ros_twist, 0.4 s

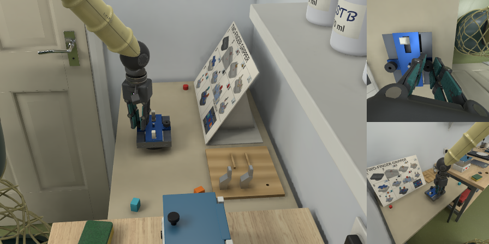R 625 1 36, 0 0 -100, -90 43 0, 20. Camera 578 -1077 774, 14 81 -57, 98 -18 0

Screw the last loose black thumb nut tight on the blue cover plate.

twist: {linear: {x: 0.001, y: 0.001, z: -0.001}, angular: {x: 0.01, y: 0.00, z: -0.03}}
gripper: {position: 0.035}
